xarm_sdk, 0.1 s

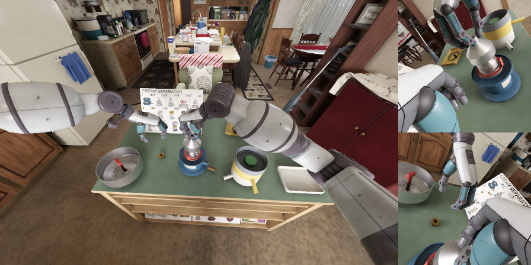R 612 39 1015, 0 1 -100, 64 76 0, 19, tips 22 37 153, 29 73 154, 5 80 155. L 655 228 963, 0 0 -100, -38 92 0, 60, tips 21 -18 153, 30 -98 154, 6 -98 155. Base. Head 0 45. Camera 191 0 1459, 71 0 -71, 0 -100 0
right.set_servo_cartesian([612.2, 39.4, 1014.9, 179.8, -0.3, 139.9])
right.set_gripper_position(134)
right.move_thumb(22.2, 37.1, 152.8)
right.move_index(29.5, 72.7, 153.5)
right.move_middle(5.1, 80.0, 154.8)
left.set_servo_cartesian([654.5, 228.4, 963.5, -179.9, 0.0, -157.6])
left.set_gripper_position(429)
left.move_thumb(21.2, -17.5, 153.0)
left.move_index(29.7, -97.8, 154.4)
left.move_middle(6.1, -98.2, 154.6)
base.move(0.0, 0.0, 0.0)
head.move(0.1, 44.9)

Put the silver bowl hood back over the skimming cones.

right.set_servo_cartesian([612.8, 39.6, 1012.0, 179.8, -0.3, 139.9])
right.set_gripper_position(29)
right.move_thumb(21.2, 57.1, 146.8)
right.move_index(29.5, 63.7, 150.5)
right.move_middle(6.1, 68.0, 149.8)
left.set_servo_cartesian([654.4, 228.4, 963.2, -179.9, 0.0, -157.6])
left.move_thumb(21.2, -17.7, 153.0)
left.move_index(29.7, -97.9, 154.4)
left.move_middle(6.2, -98.8, 154.5)
